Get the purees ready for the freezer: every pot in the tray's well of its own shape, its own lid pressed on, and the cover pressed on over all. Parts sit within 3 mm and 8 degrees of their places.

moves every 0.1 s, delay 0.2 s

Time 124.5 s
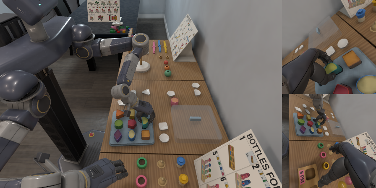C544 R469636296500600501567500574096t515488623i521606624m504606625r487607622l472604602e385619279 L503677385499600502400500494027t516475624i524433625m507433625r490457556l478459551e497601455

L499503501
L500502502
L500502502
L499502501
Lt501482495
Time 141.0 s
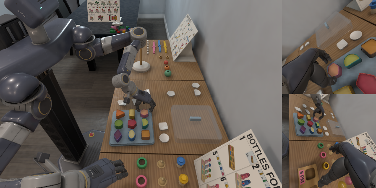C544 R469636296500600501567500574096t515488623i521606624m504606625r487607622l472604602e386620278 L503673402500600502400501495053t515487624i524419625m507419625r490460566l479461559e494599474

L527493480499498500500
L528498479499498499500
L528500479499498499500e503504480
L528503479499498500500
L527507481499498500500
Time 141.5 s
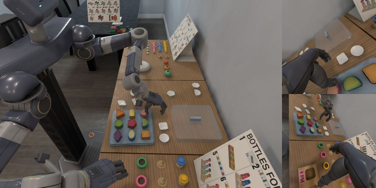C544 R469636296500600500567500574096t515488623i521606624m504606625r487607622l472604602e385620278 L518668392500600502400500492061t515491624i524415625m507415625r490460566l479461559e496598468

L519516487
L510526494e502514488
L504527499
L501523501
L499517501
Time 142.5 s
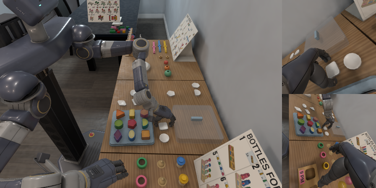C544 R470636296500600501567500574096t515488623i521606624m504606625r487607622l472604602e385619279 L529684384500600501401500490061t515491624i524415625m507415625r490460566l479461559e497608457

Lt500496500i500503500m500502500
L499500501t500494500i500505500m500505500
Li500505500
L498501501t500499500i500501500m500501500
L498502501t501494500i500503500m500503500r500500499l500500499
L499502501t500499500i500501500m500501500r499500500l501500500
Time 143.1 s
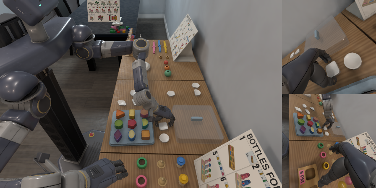C544 R469636296500600501567500574096t515488623i521606624m504606625r487607622l472604602e385619279 L529684384500600501401500489052t515486624i524420625m507419625r490460566l479461559e497608457

L500502501t500494500i500504500m500504500r500500499l500500499
L500502501t500502500i500499500m500501500r500500501l500500501
L499502501i500499500
L499502501t500503500
L499501501
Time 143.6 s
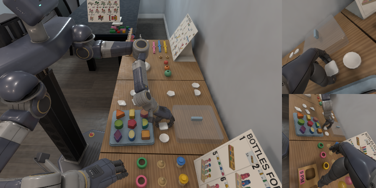C544 R469636296500600501567500574096t515488623i521606624m504606625r487607622l472604602e385619279 L528686384500600501401500489048t515484624i524421625m506421625r490460566l479461559e497609457

L499501501m500499500
hold
L499499501
hold
Li500501500
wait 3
L500500501500500498500
Lt500496500i500504500m500504500
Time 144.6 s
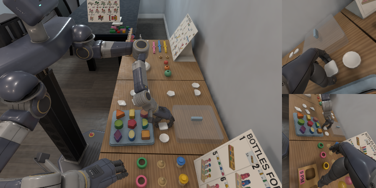C544 R469636296500600501567500574096t515488623i521606624m504606625r487607622l472604602e385619279 L528686384500600501401500489050t515486624i524421625m506421625r490460567l479461560e497610457

L500500501500500499500t500495500i500505500m500505500
L500501501i500505500m500505500
Lt501500500i500501500m500502500
Lt501493499i499503499m500502499r500500499l500500499
Lt501486498i499506499m500505498r500500497l501500497
Lt501480497i499508499m500507498
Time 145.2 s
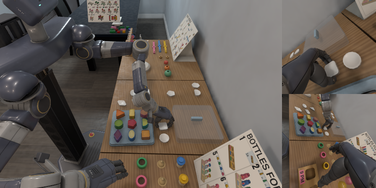C544 R469636296500600500567500574096t515488623i521606624m504606625r487607622l472604602e385619279 L529686384502600501401502489046t515485624i524425626m506424625r490460567l479461560e497610457

Lt501481497r500500497
Li499509499m499508499r500500497l501500497
Lm499508498r500500497
Lt502482497r500500497
L500500501r500500497l500500498
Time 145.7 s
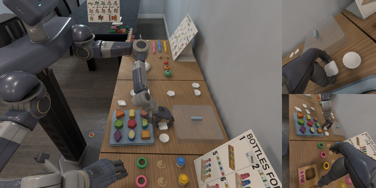C544 R469636296500600501567500574096t515488623i521606624m504606625r487607622l472604602e385619279 L528686384501600501401501489043t515484624i523426626m506425625r490460562l479461555e497610457

L499497501
L499492501r500499497l500499498
L499485501
L499479501
L499473501500501499500t501481497i500509498r499499499l500499499e500485503
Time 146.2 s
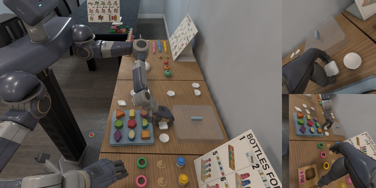C544 R470636296500600501567500574096t515488623i521606624m504606625r487607622l472604602e385619279 L529684384502600501401502489043t515484624i523426626m506426625r491460558l479460553e497609457

Re501500500 L497469500
L490475495500501500500e500486497
L482483489500502501500r500499499l500499499
L477488484500502500500
L473496483500502500500
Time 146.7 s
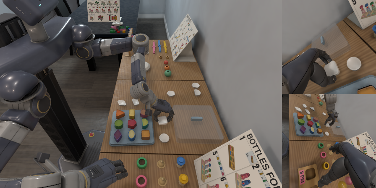C544 R469636296500600500567500574096t515488623i521606624m504606625r487607622l472604602e385620279 L526670382502600501400502490043t515483624i524426625m506425625r490459557l479459552e497602458

L473500482500502500500e499500479
L474500482500502500500
L474500483500502500500
L474501484500502500500
L480507488
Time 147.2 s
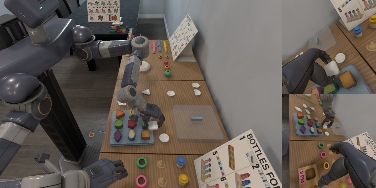C544 R469636296500600501567500574096t515488623i521606624m504606625r487607622l472604602e386620278 L512669372502600501400502494043t515483624i524426625m506425625r490458556l478458551e497601448

L487511492
L493511497
L497507500499501500500
L499503501e500499500
hold
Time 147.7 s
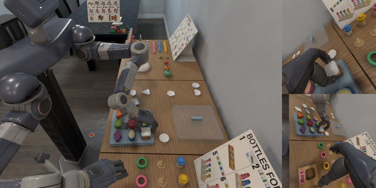C544 R469636296500600501567500574096t515488623i521606624m504606625r487607622l472604602e386620278 L504673366502600501400502496043t515483624i524426625m506425625r490458556l478458551e496605440

hold
hold
hold
L499500502500499501500
hold
L499501502
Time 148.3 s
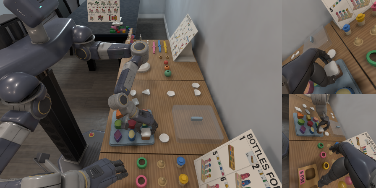C544 R469636296500600501567500574096t515488623i521606624m504606625r487607622l472604602e385620278 L504674366502600501400502496043t515483624i524426625m506425625r490458556l478458551e496604440

L499502501
hold
L499501501
L499501501
L499501501
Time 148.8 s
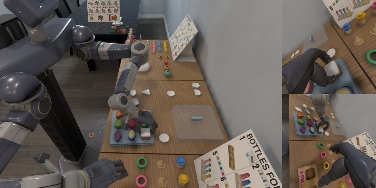C544 R469636296500600501567500574096t515488623i521606624m504606625r487607622l472604602e385620278 L504675366501600501400501496043t515483624i524426625m506425625r490458556l478458551e496605440

L500501501
L500501501
hold
L499501501
hold
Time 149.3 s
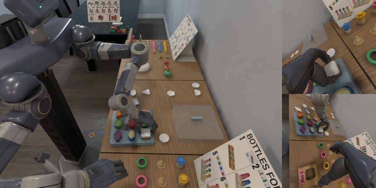C544 R469636296500600501567500574096t515488623i521606624m504606625r487607622l472604602e385620278 L504676366501600501400501496043t515483624i524426625m506425625r490458556l478458551e496606440

L499501501
L499501502
hold
L500501501
hold
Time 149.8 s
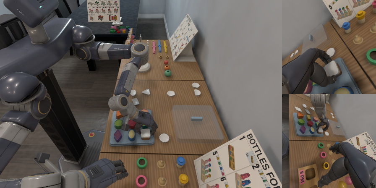C544 R469636296500600501567500574096t515488623i521606624m504606625r487607622l472604602e385620278 L504676367501600501400501496043t515483624i524426625m506425625r490458556l478458551e496606440

L499500501
L499500501
hold
L500500501
L500501501
hold
L499501501t500482497m501507499r500499499
hold
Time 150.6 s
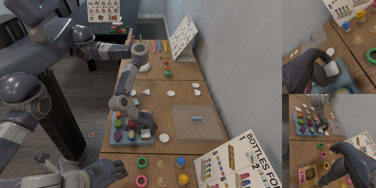C544 R469636296500600501567500574096t515488623i521606624m504606625r487607622l472604602e385620278 L504677366501600501400501496043t515483624i524426625m506425625r490458556l478458551e496607440

L499502502
hold
L500499501
hold
hold
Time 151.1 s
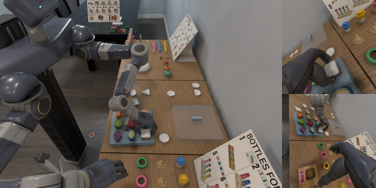C544 R469636296500600501567500574096t515488623i521606624m504606625r487607622l472604602e386620278 L504677367501600501400501496043t514483624i524426625m507425625r490457555l478458551e496607440

L499500501t502482497m499508498
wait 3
Lt503481497
hold
L499501502
hold
L500501501
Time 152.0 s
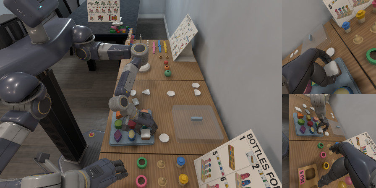C544 R469636296500600501567500574096t515488623i521606624m504606625r487607622l472604602e385620278 L504677367502600501400502496043t515483624i524426625m507425625r490457555l478458551e496607440

L500502501
hold
L499502501
L499503501
hold
hold
L499503501
L499504501
hold
hold
L499505501
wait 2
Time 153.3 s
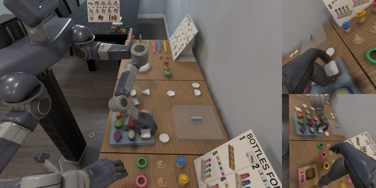C544 R469636296500600501567500574096t515488623i521606624m504606625r487607622l472604602e386620278 L504678366502600501400502496043t515483624i524426625m507425625r490457555l478458551e496607440

L499505501
L499506501
hold
hold
L499506502
L499507502
L499507502500499501500
Lt503481497i498508499
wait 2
L499504501t502490498i500505499m500504499
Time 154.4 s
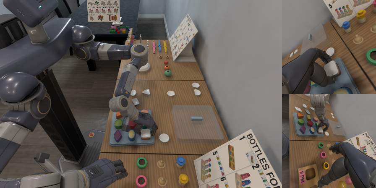C544 R469636296500600501567500574096t515488623i521606624m504606625r487607622l472604602e386620278 L504678366502600500400502495043t515483624i523426625m507426625r490457555l478458551e496608440

L499501501t500499500i501501500m500501500
Lt500501500i501499500m500499500
Lt500502500i500497500m500497500
Lt500502500i500496500m500496500
Lt500502500
Li500498500m500498500r500500501
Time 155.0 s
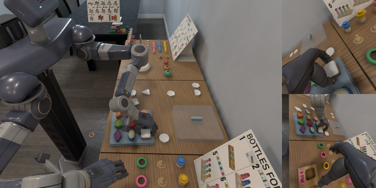C544 R470636296500600501567500574096t515488623i521606624m504606625r487607622l472604602e386620278 L504678366501600501400501495048t514486624i524424625m507423625r490457555l478458551e496608440

Lt501500500r500501502l500501501
L499498502i500499500r500502506l501502505
L499495501t500499500r500501504l500502504
L500490501t500499500r500501507l501502504
L501484503l500501505
L504480507t500504500i500495500m500495500r500501505e502487508
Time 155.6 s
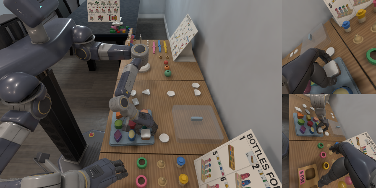C544 R469636296500600501567500574096t515488623i521606624m504606625r487607622l472604602e385620278 L504677366501600501400501495051t515487624i524421625m507421625r490459561l478460555e496607440

L510482518500498500500t500505500i500494500m500494500
L514488528500495500500
L516494533500493500500e502495527
L517498533500493500500
L517500534500493500500
